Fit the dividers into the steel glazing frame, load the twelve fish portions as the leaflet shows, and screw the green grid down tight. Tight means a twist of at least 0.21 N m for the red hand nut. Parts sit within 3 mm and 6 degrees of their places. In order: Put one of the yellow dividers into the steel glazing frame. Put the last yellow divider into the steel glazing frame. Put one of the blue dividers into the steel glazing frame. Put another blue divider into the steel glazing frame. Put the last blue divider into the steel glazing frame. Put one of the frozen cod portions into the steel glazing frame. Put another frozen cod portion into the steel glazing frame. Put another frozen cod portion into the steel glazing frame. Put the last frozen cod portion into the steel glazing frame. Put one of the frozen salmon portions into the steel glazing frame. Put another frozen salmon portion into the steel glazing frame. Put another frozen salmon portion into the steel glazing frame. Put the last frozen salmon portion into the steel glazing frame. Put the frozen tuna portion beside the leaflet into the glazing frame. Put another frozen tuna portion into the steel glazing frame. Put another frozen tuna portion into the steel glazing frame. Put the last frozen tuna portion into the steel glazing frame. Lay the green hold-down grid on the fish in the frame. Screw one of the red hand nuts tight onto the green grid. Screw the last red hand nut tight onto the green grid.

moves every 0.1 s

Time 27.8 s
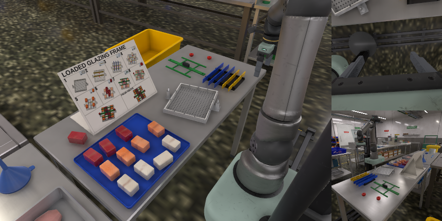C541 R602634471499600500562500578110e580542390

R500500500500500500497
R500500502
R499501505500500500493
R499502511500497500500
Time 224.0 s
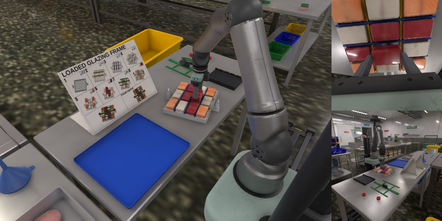C541 R538674483500600500537500593068e553556416

hold
hold
R500502500
R500504500
R499506500
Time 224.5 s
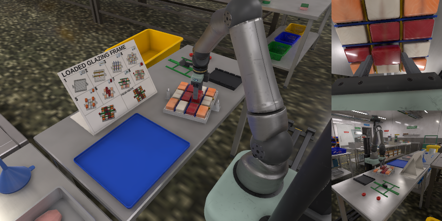C541 R538675483500600500537500593068e553557416

R499508499
R500509499
R500509500500500501500
R500507500
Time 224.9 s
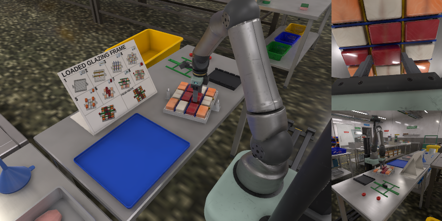C541 R538679482499600500537501593068e552558418

R501505500
R500503500
hold
hold
hold
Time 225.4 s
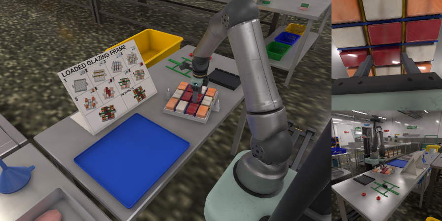C541 R538680482499600500537501593068e552559419

R501500500500500500506
hold
hold
hold
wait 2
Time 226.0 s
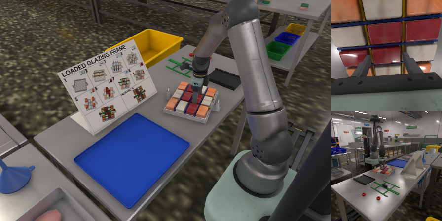C541 R538680482499600500537501593074e552559419

R500497501
R499493501
R499487501
R498482502500501500497
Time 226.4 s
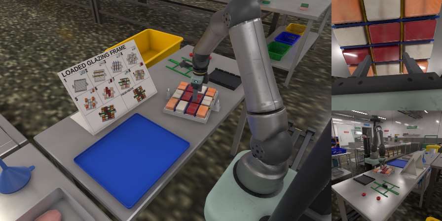C541 R538676483499600500537501593074e553557418

R493479506500505500500
R487479512500509500497
R480484517500512500500
R476490521500514500497
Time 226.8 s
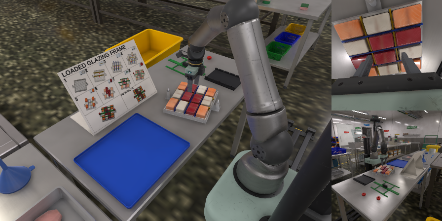C541 R531668489499600500550501586065e551557416

R473496522500515500500
R474499520500514500497
R478500517500510500500
R484500515500506500497e486513508
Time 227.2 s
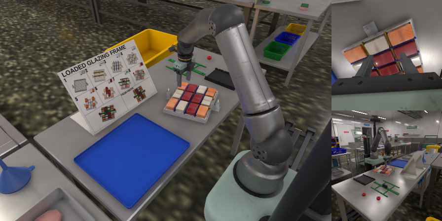C541 R520667497499600500565501576059e544564421

R489500510500503500500
R493500505501501500497
hold
R500500501500500500497
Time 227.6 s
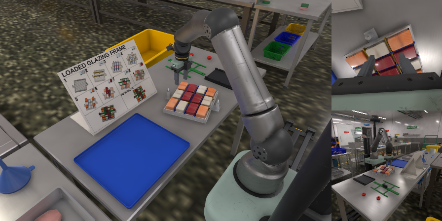C541 R518667499499600500567500574053e541566423

hold
R500500500500500500497
hold
R500500500500500500497
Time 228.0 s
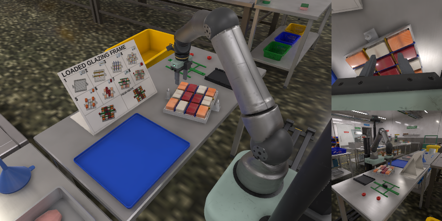C541 R518667499499600500567500574047e541566423

R500500500
R500500500500500500497
hold
R500500500500500500497
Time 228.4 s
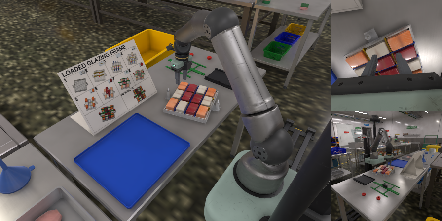C541 R518667499499600500567500574041e541566423

hold
R500500500500500500497 B500493500
B500482500
B500470500
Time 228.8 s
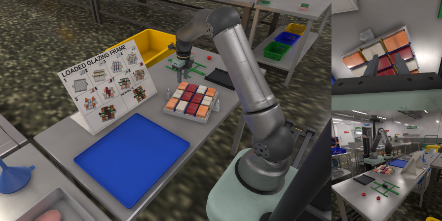C541 R521667503499600500567500574038e543566425

B500459500
B500449499
B500442499
R500500501500500500497 B500439500
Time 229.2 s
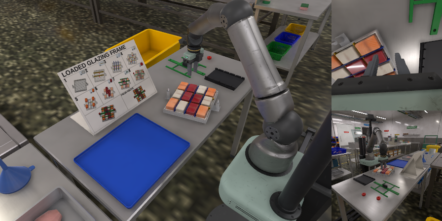C541 R535667522499600500567500574038e556566442

R500500500 B500438500
B500439499
B500443499
B500449500
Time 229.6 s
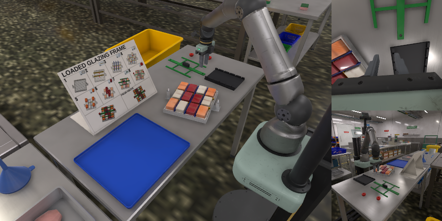C541 R552667542499600500567500574035e573566463

B500458500
B500469500
B501481500
B500492500
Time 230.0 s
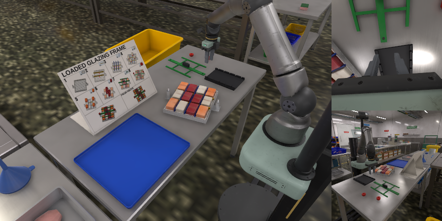C541 R560667552499600500567500574035e582566475

hold
hold
hold
hold
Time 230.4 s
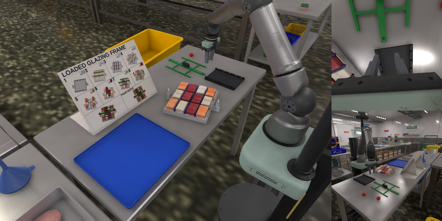C541 R560667552499600500567500574035e582566475

hold
hold
hold
R498500502
R494500505
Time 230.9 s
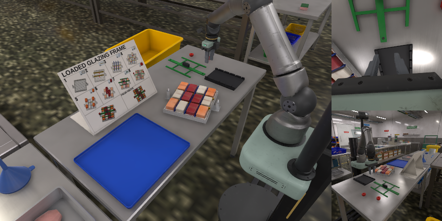C541 R559667552499600500567500574035e582567475

R489501509
R485502512
R480503516
R476503519
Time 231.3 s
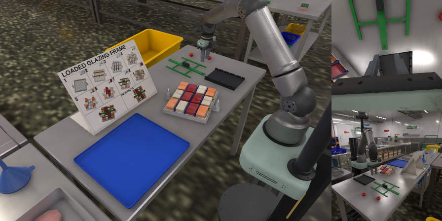C541 R553668557500600500567500574035e579572479

R471504524
R468504527
R467507529
R468512528
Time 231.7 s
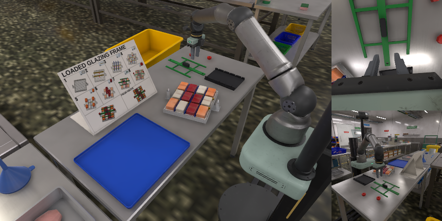C541 R539669569500600500567500574035e573588489

R473518524
R481522518
R489523510
R495523504
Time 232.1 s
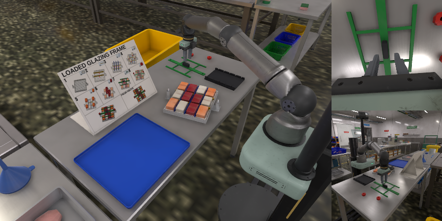C541 R531677576500600500567500574035e570608497

R499518501
R500514501
R500512500
R500510500
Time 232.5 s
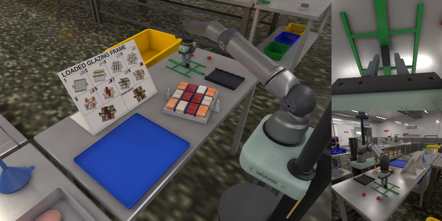C541 R530686577500600500567500574035e570611498

R499508500
R499507500
hold
hold
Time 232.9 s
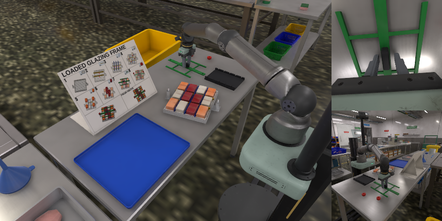C541 R530688577499600500567500574035e569612498

hold
R500500500500500500493
R499500500
R499500500500500500493
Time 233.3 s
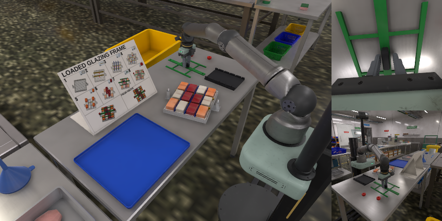C541 R530688577499600500567500574028e569612498

hold
R500500500500500500493
hold
R500500500500500500494
hold
R500500500500500500494
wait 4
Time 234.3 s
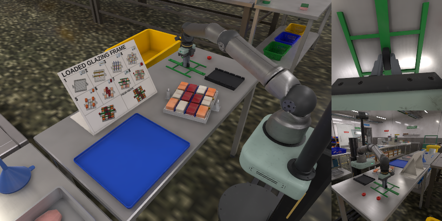C541 R529688577499600500567500574015e569612498

R500496500
R500492500
R499487501
R499482500
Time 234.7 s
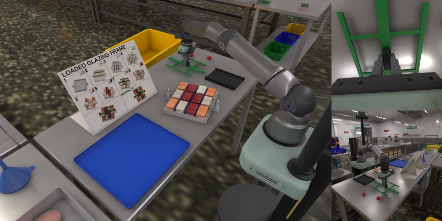C541 R529685577499600500567500574015e570612498

R499474498
R499466493500499500500
R499463483500498500500
R499464472500497500500
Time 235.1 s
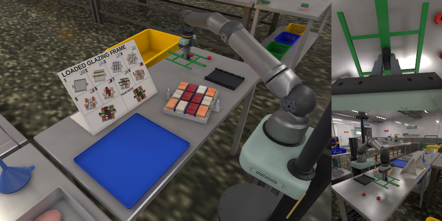C541 R529670571499600500565500576015e570601494

R501472461500496500500
R503483453500495499500
R503491450500494499500e501454462
R502496451499493500500e502463465
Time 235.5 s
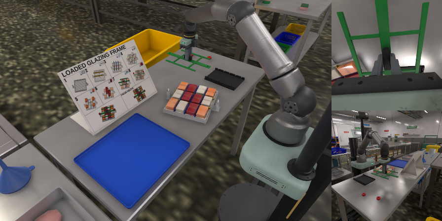C541 R530664551499600501559500581015e570577478

R503499451499493500500
R503498450499493500500
R500498449500493500500
R499499449500494499500
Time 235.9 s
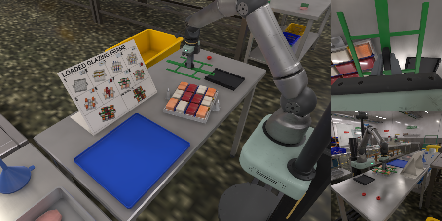C541 R531664532499600501551500586015e574563463

R499501449499494499500
R501502450499493500500
R501502451500493500500
R501501451500494500500
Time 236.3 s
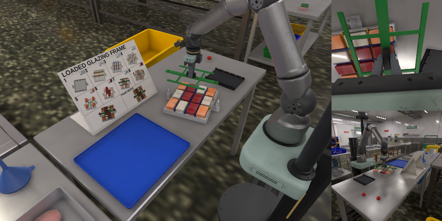C541 R531665509499600501542500591015e578555451

R500502452499495499500
R500504456499497499500
R500506465
R501508475
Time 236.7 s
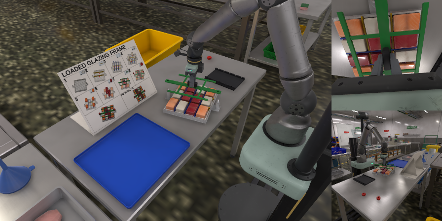C541 R532667489500600500537500593015e582550442

R502510484
R501509490
R501507495
R500506498
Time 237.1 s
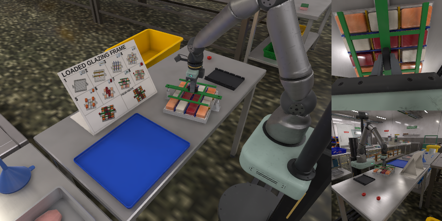C541 R532671485500600500537500593015e581550441

R500506500
R500505501
hold
hold
hold
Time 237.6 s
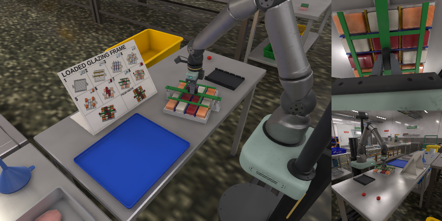C541 R532673485500600500537500593015e580551442

R500500500
R500501499
R501502499500500500500
R501502500
R500502500
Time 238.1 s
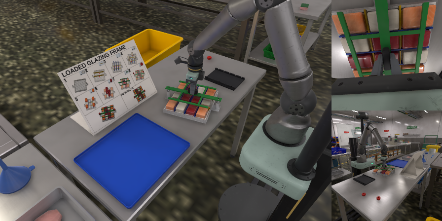C541 R532674485500600500537500593015e580551442

R500502499
hold
R501500499
hold
hold
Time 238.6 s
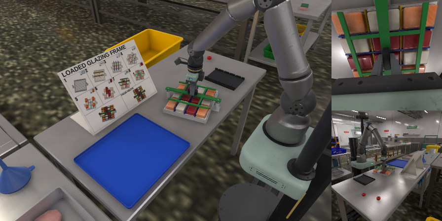C541 R532674485499600500537500593015e579551443

R501501500
R501502500
R501504500
R501505499
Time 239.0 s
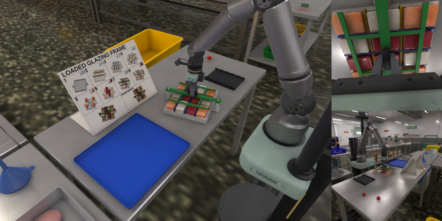C541 R532676485499600500537500593015e579552443

R501505499
R500505500
R501504500
R501502500
R501503500
hold
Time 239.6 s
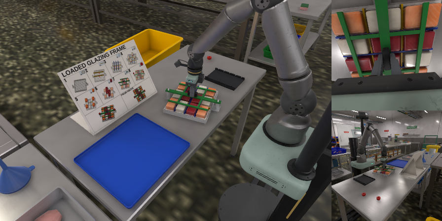C541 R532677485499600500537500593015e578552444

hold
R500503500
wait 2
R500502501500500500515
R500501501500500500518
hold
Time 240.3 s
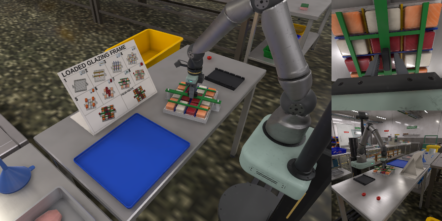C541 R532678485499600500537500593033e578553444

R500498500
hold
hold
hold
R500496500
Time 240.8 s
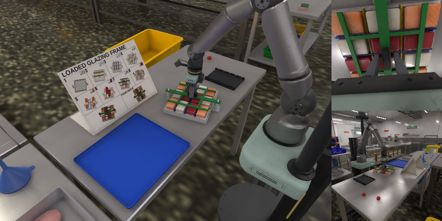C541 R532677485499600500537500593033e578552444

R500491499
R500484500
R499478502500499500503
R498478508500494500500
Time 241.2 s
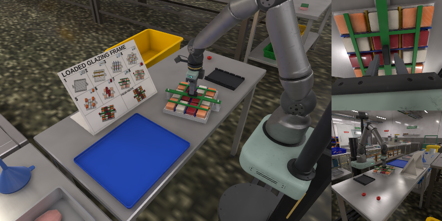C541 R532670485499600500537500593036e582550442

R497482513500489500500
R496489516500486500500
R496495515500483500503
R496498515500482500500
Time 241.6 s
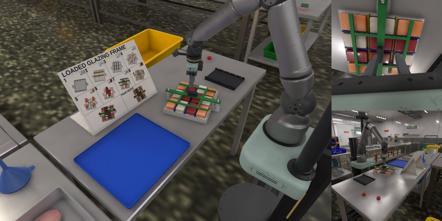C541 R530665492499600500516500599039e583550444

R497498515500482500500
R497499514500482500500
R497500514500482500500
R497501514500482500500
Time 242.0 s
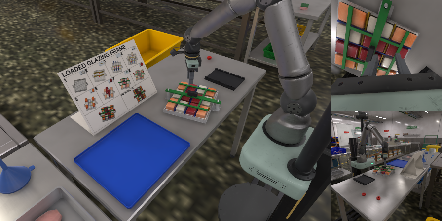C541 R529664497499600500492500600039e582552449

R497502514500482500503
R497501514500482500500
R497500513500483500500
R496500514500483500500
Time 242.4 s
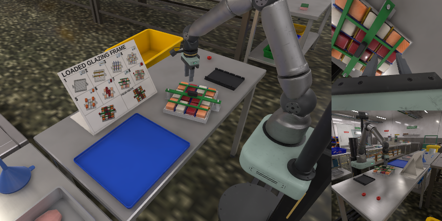C541 R528665504500600499462501592042e581554454

R496500516500482500503
R497500516500482500500
R497499515501483500500
R496499516501484500500e496506508
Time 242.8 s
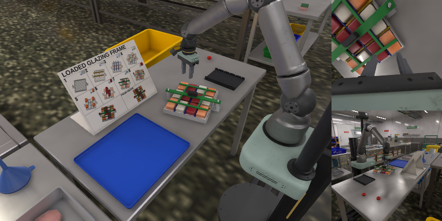C541 R526665512500600500438500579045e581557459

R496501516500486500500
R496501514500491500500
R498499511500496500500
R498499505
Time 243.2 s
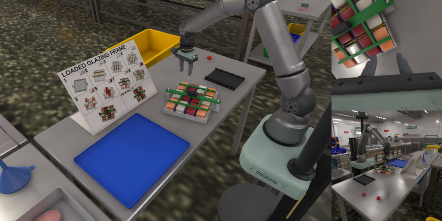C541 R525665518500600499427501568045e579560462

hold
R500500500
hold
hold
B501495500
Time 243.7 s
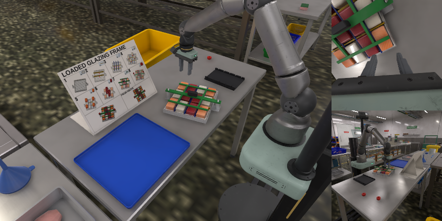C541 R525665518500600499427501569045e579560463

B501485500
B499473500
B500463500
B501454501
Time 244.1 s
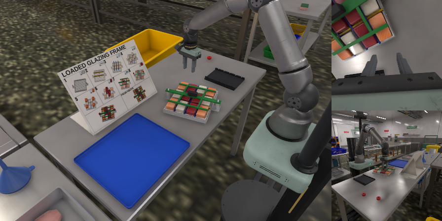C541 R531664526500600500427501569045e585560471

B500447501
B500441501
B500437501
B500435501
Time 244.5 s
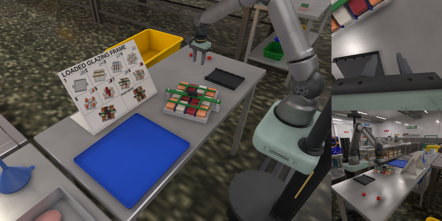C541 R547665546500600499427501568045e601560491

B500435500
B500437500
B500440501
B500446501
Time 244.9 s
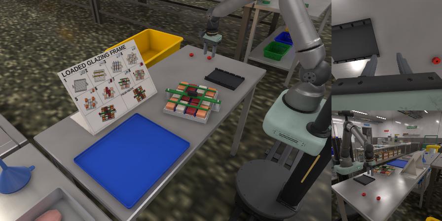C541 R564665568500600499427501568045e619560513

B500453500
B500462500
B500471501
B500481501
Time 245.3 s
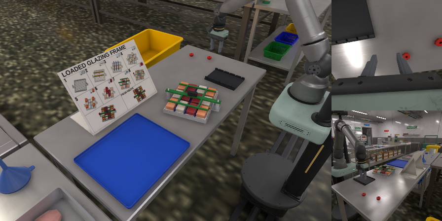C541 R575665582500600499427501568045e630560527

hold
hold
hold
hold
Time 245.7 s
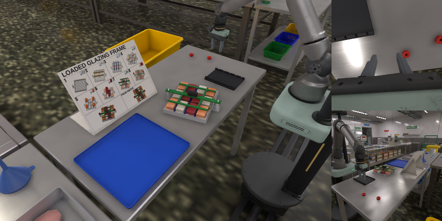C541 R576665583500600499427501568045e631560528

hold
hold
R499501503
R499503507500498500500
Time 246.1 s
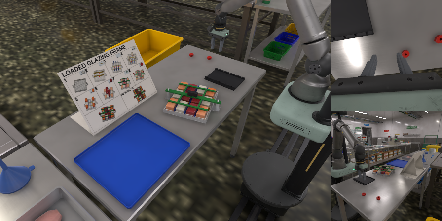C541 R576665584500600499426501568045e630560529

R497506512500493500500
R496507516500488500500
R496508518500485500500
R496509516500483500500
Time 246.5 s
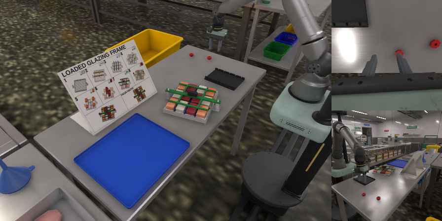C541 R574668591501600499415501552045e629564534

R496510516500482500500
R495510515500482500500
R496511515500483500500
R496512514500483501500
